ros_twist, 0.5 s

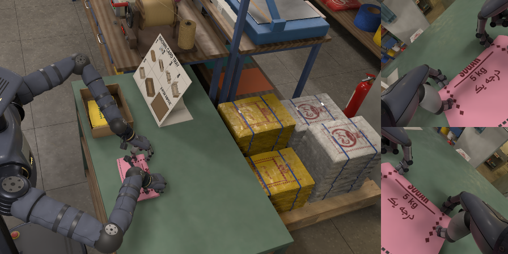R 575 -110 856, -3 6 -100, 98 21 -2, 34, tips 15 22 124, 24 70 125, 6 71 125, -10 40 66, -21 39 60. L 572 68 856, -4 -6 -100, -98 19 3, 33, tips 15 -22 124, 24 -70 125, 6 -70 125, -10 -40 66, -21 -39 59. Base. Camera 245 -1033 2270, 31 62 -72, 93 -34 11

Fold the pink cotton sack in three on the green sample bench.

right_twist: {linear: {x: -0.016, y: -0.003, z: 0.001}, angular: {x: 0.00, y: 0.00, z: 0.00}}
right_gripper: {position: 0.020}
right_thumb: {thumb_x: -0.001, thumb_y: 0.012, thumb_z: 0.000}
right_index: {index_x: 0.000, index_y: -0.012, index_z: 0.000}
right_middle: {middle_x: 0.000, middle_y: -0.014, middle_z: 0.000}
right_ring: {ring_x: 0.000, ring_y: 0.000, ring_z: 0.000}
right_little: {little_x: 0.000, little_y: 0.000, little_z: 0.000}
left_twist: {linear: {x: -0.017, y: 0.002, z: -0.001}, angular: {x: 0.00, y: 0.00, z: 0.00}}
left_gripper: {position: 0.018}
left_thumb: {thumb_x: 0.001, thumb_y: -0.009, thumb_z: 0.001}
left_index: {index_x: 0.000, index_y: 0.015, index_z: 0.000}
left_middle: {middle_x: 0.000, middle_y: 0.015, middle_z: 0.000}
left_ring: {ring_x: 0.000, ring_y: 0.000, ring_z: 0.000}
left_little: {little_x: 0.000, little_y: 0.000, little_z: 0.000}
cmd_vel: {linear: {x: 0.000, y: 0.000}, angular: {z: 0.000}}
